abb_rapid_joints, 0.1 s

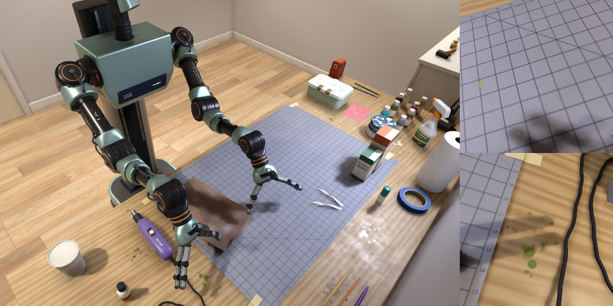R joints 52 2 58 -1 -73 69, 792 -264 68, 60 -5 -80, 25 -94 25, 126, tips 0 -102 126, 12 102 128, -12 101 129. L joints 50 -15 53 -10 -61 77, 798 76 55, 68 -11 -73, -32 -94 -16, 126, tips 0 102 126, 12 -102 129, -12 -102 129. Torso joints 566. Camera 1114 -515 916, -49 52 -70, 70 71 4
T_ROB_R: MoveAbsJ [51.8,1.6,58.0,-1.1,-72.5,69.4], vmax, fine, tool0;
T_ROB_R: g_MoveTo 126.1;
T_ROB_R: Set_thumb [0.0,-101.6,125.8];
T_ROB_R: Set_index [11.5,102.5,128.4];
T_ROB_R: Set_middle [-11.5,101.3,129.3];
T_ROB_L: MoveAbsJ [50.3,-14.9,53.3,-10.0,-60.9,76.9], vmax, fine, tool0;
T_ROB_L: g_MoveTo 126.1;
T_ROB_L: Set_thumb [0.0,101.8,125.6];
T_ROB_L: Set_index [11.5,-102.3,128.6];
T_ROB_L: Set_middle [-11.5,-101.5,129.1];
Set_torso [566.2];

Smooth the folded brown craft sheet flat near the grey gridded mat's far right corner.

T_ROB_R: MoveAbsJ [51.8,1.6,58.0,-1.1,-72.5,69.5], vmax, fine, tool0;
T_ROB_R: Set_thumb [0.0,-102.0,125.4];
T_ROB_R: Set_index [11.5,101.6,128.5];
T_ROB_R: Set_middle [-11.5,101.9,128.4];
T_ROB_L: MoveAbsJ [49.9,-15.0,54.1,-10.1,-61.3,76.8], vmax, fine, tool0;
T_ROB_L: Set_thumb [0.0,101.6,125.7];
T_ROB_L: Set_index [11.5,-102.6,128.4];
T_ROB_L: Set_middle [-11.5,-102.4,128.2];
